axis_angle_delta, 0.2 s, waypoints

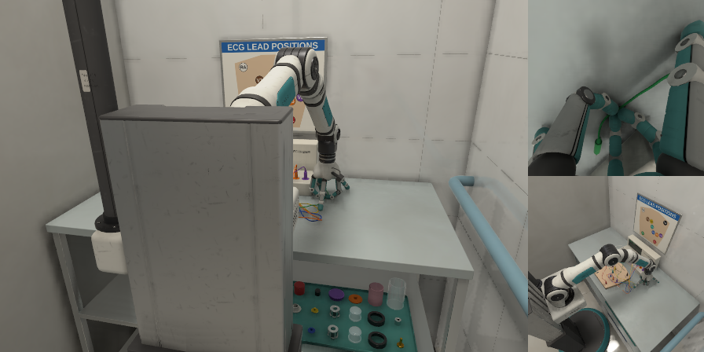R 702 -134 -1, 0 0 -100, 38 92 0, 3, tips 0 -8 132, 113 -36 129, 7 8 133, -7 7 133, -113 -37 129. Base. Camera -580 -214 570, 91 23 -35, 23 -97 -3

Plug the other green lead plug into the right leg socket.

position: -0.1 0.0 -0.3; rotation: -0.09 0.99 -0.06 0.2; gripper: 0.0; thumb: 0.0 0.5 0.0; index: 0.0 0.0 0.0; middle: -0.4 -0.4 0.1; ring: 0.4 -0.4 0.1; little: 0.1 0.0 0.0
base: 0.0 0.0 0.0
